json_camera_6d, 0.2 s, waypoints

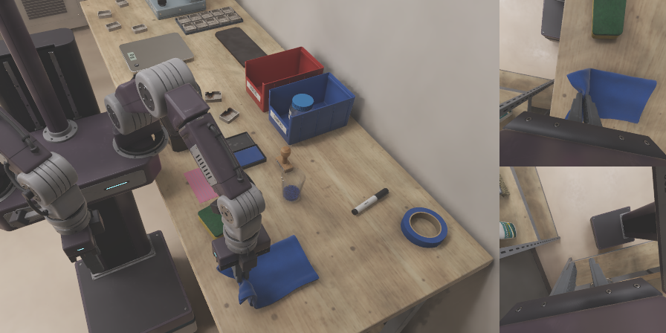R -323 195 820, -1 67 74, -41 -68 61, 30. L -19 244 892, -2 68 74, 91 -29 29, 7. Camera 893, 1 -67 -74
{"right": {"position": [-0.323, 0.195, 0.820], "rotation": [-0.913, 0.296, -0.280, -0.407, -0.680, 0.610], "gripper": 0.030}, "left": {"position": [-0.019, 0.244, 0.892], "rotation": [-0.411, -0.676, 0.612, 0.912, -0.293, 0.288], "gripper": 0.007}}

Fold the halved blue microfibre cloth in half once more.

{"right": {"position": [-0.323, 0.195, 0.820], "rotation": [-0.913, 0.295, -0.280, -0.407, -0.680, 0.610], "gripper": 0.030}, "left": {"position": [0.017, 0.213, 0.882], "rotation": [-0.419, -0.678, 0.604, 0.908, -0.303, 0.290], "gripper": 0.006}}
